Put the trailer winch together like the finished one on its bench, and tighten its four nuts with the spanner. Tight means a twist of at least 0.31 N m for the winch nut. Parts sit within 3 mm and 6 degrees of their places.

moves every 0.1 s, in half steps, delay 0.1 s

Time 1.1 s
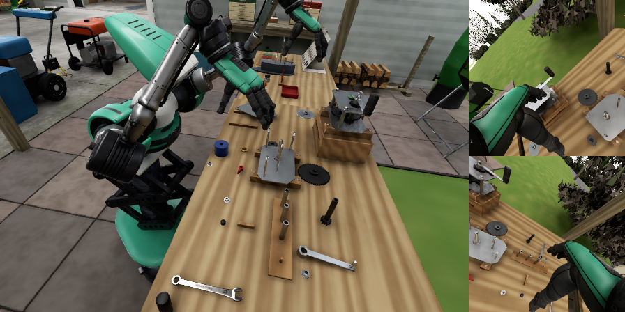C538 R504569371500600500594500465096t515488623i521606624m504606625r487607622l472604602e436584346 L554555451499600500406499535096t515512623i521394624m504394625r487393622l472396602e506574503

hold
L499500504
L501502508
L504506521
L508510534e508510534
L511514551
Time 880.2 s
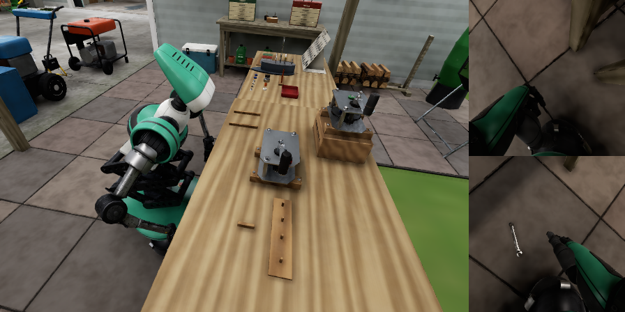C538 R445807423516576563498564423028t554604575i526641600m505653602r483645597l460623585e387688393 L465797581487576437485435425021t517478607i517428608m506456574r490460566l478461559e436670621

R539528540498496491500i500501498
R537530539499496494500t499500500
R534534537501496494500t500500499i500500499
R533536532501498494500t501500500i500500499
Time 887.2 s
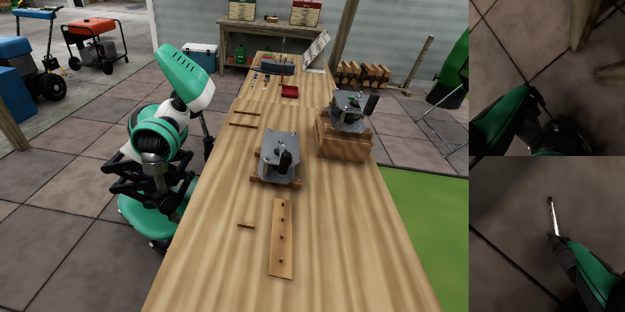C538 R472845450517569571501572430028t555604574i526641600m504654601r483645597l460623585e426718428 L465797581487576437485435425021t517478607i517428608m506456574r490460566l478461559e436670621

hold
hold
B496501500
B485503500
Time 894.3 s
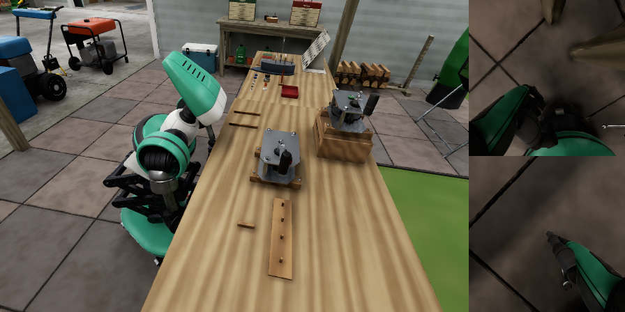C538 R492843427519566573505573432027t555604574i526641600m504651606r483645597l460623585e443718404 L469796563483546413491411454021t517478607i517428608m506456574r490460566l478461559e449671595

R500504498m500503497
R500500500m500503496
Rm501504495
Rm502504494
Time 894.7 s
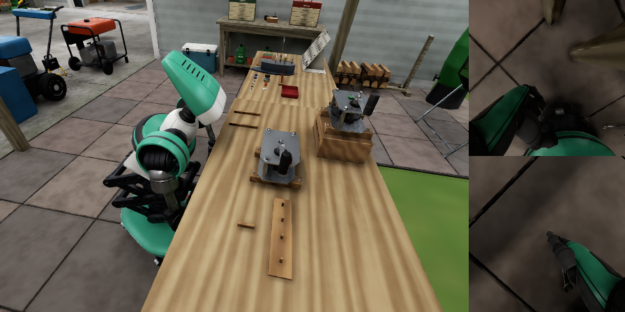C538 R493843426519568571505571430027t555604574i527641600m502650605r483645597l460623585e445718405 L469796563483546413491411454021t517478607i517428608m506456574r490460566l478461559e449671595

Rm503503496
Rm504505494
R495494503m504503496
Rm503503496
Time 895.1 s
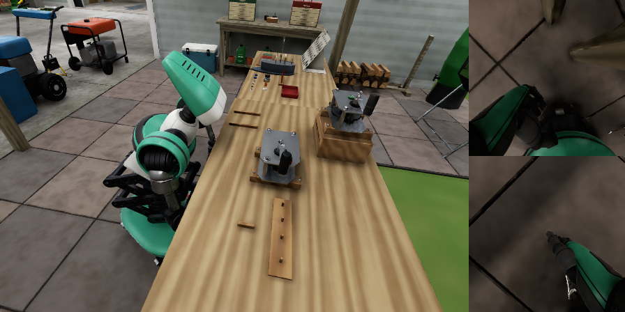C538 R493844426518569570504571429027t555604574i527641600m504652603r483645597l460623585e445718406 L469796563483546413491411454021t517478607i517428608m506456574r490460566l478461559e449671595

Rm502502497
Rm502503497
Rm502504496
Rm500501499
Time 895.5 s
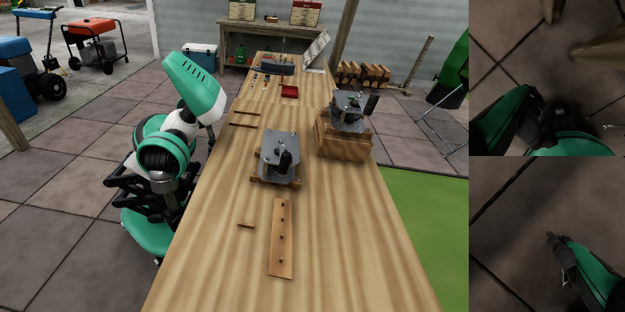C538 R493844426519567572505572431029t555604574i527641600m506654600r483645597l460623585e444718405 L469796563483546413491411454021t517478607i517428608m506456574r490460566l478461559e450671595

Rm499502498
R500494500502500498500m499503497
R500492500m499499502
R500494498m499497504
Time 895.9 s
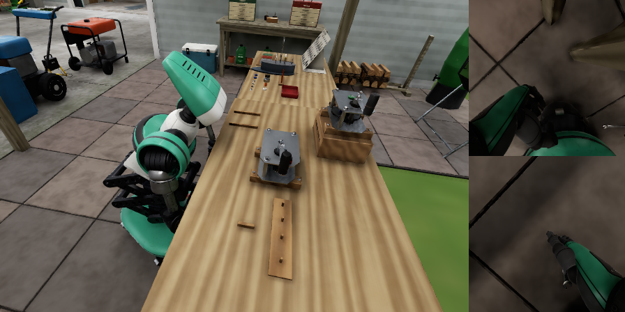C538 R493843426519566573506573432030t555604574i527641600m506658597r483645597l460623585e443718404 L469796563483546413491411454021t517478607i517428608m506456574r490460566l478461559e449671595

Rm499496504
Rm499498502
hold
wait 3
R500502500
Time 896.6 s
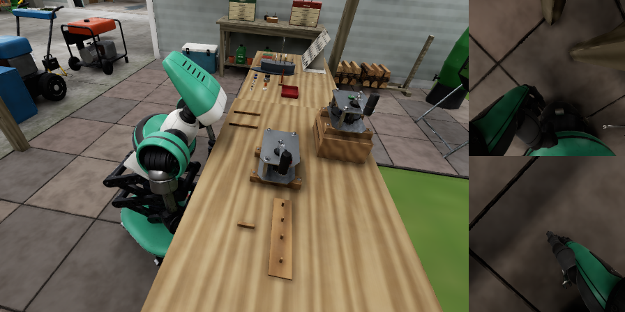C538 R493842426519566573506573432028t555604574i527641600m504653602r483645597l460623585e442718403 L469796563483546413491411454021t517478607i517428608m506456574r490460566l478461559e449671595

hold
hold
R500502502
hold
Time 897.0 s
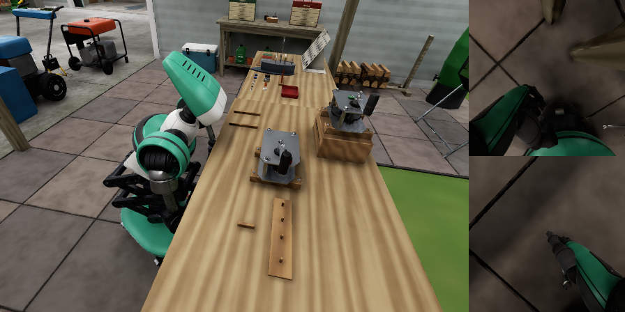C538 R493843426519566573506573432028t555604574i527641600m504653602r483645597l460623585e443718404 L469796563483546413491411454021t517478607i517428608m506456574r490460566l478461559e449671595

hold
hold
Ri500500499m500500501
hold
